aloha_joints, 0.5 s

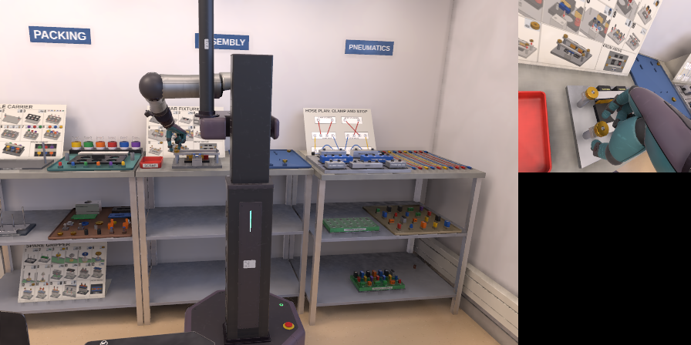R joints -102 91 -72 98 60 47 60, 425 299 93, 3 0 -100, 77 -64 2, 23, tips 14 20 124, 15 74 125, 7 43 74, -10 40 64, -21 39 58. Torso joints 837. Base. Camera -1489 186 472, 96 -15 -25, -15 -99 3
[-1.773, 1.592, -1.255, 1.714, 1.051, 0.820, 1.056, 0.24, 0.014, 0.020, 0.124, 0.015, 0.074, 0.125, 0.007, 0.043, 0.074, -0.010, 0.040, 0.064, -0.021, 0.039, 0.058, 0.837, 0.000, 0.000, 0.000]

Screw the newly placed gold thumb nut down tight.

[-1.675, 1.326, -1.007, 1.897, 1.304, 0.334, 0.266, 0.17, 0.016, 0.027, 0.124, 0.016, 0.068, 0.125, 0.007, 0.043, 0.074, -0.010, 0.040, 0.065, -0.021, 0.039, 0.059, 0.834, 0.000, 0.000, 0.000]
